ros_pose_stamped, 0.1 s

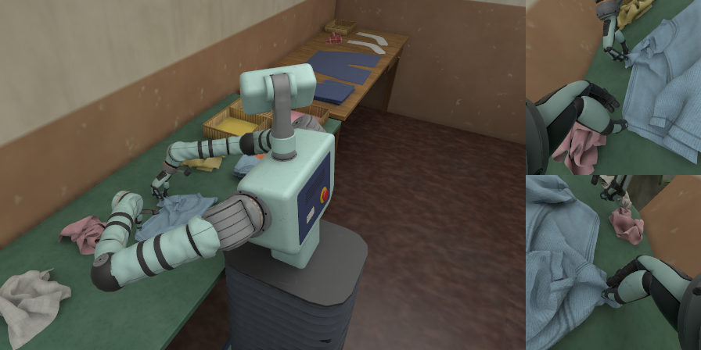R 595 -79 21, -1 0 -100, 46 89 0, 0, tips 13 30 105, 18 43 106, 2 43 106. L 524 116 71, 0 0 -100, -74 67 0, 25, tips 13 -21 104, 18 -58 105, 4 -58 105. Base. Camera -297 767 1016, 37 -71 -60, -88 -47 2
right_pose: {position: {x: 0.5951, y: -0.0792, z: 0.0211}, orientation: {x: -0.239, y: -0.971, z: 0.000, w: 0.003}}
right_gripper: {position: 0.0001}
right_thumb: {thumb_x: 0.0128, thumb_y: 0.0303, thumb_z: 0.1051}
right_index: {index_x: 0.0183, index_y: 0.0426, index_z: 0.1056}
right_middle: {middle_x: 0.0024, middle_y: 0.0433, middle_z: 0.1059}
left_pose: {position: {x: 0.5242, y: 0.1163, z: 0.0711}, orientation: {x: 0.405, y: -0.914, z: 0.001, w: 0.000}}
left_gripper: {position: 0.0249}
left_thumb: {thumb_x: 0.0132, thumb_y: -0.0206, thumb_z: 0.1045}
left_index: {index_x: 0.0178, index_y: -0.0580, index_z: 0.1054}
left_middle: {middle_x: 0.0036, middle_y: -0.0582, middle_z: 0.1050}
base: {forward: 0.0000, left: 0.0000, turn_left: 0.000}

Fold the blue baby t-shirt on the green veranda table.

right_pose: {position: {x: 0.5984, y: -0.0799, z: 0.0173}, orientation: {x: -0.247, y: -0.969, z: 0.001, w: -0.003}}
right_gripper: {position: 0.0000}
right_thumb: {thumb_x: 0.0170, thumb_y: 0.0619, thumb_z: 0.0893}
right_index: {index_x: 0.0150, index_y: 0.0215, index_z: 0.0942}
right_middle: {middle_x: 0.0044, middle_y: 0.0326, middle_z: 0.1001}
left_pose: {position: {x: 0.5240, y: 0.1161, z: 0.0712}, orientation: {x: 0.405, y: -0.914, z: 0.001, w: 0.000}}
left_gripper: {position: 0.0253}
left_thumb: {thumb_x: 0.0132, thumb_y: -0.0207, thumb_z: 0.1045}
base: {forward: 0.0000, left: 0.0001, turn_left: 0.000}
